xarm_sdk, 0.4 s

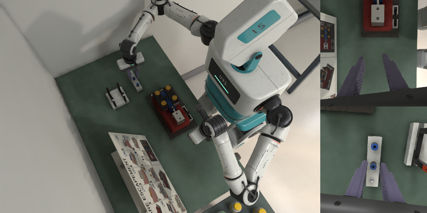R 409 -374 879, 0 0 -100, 100 -8 0, 28. L 334 106 1034, 4 -27 -96, -99 -15 0, 40. Base. Camera 632 372 2118, -19 -38 -91, -88 48 -1
right.set_servo_cartesian([409.4, -373.5, 879.1, -179.9, 0.1, 85.5])
right.set_gripper_position(184)
left.set_servo_cartesian([333.8, 106.1, 1033.9, -179.9, -16.1, -81.2])
left.set_gripper_position(264)
base.move(0.0, 0.0, 0.0)

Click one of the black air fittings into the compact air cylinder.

right.set_servo_cartesian([409.1, -374.7, 868.1, -180.0, 0.1, 85.5])
right.set_gripper_position(204)
left.set_servo_cartesian([333.7, 106.0, 1033.9, -179.9, -16.0, -81.2])
base.move(0.1, 0.0, 0.0)
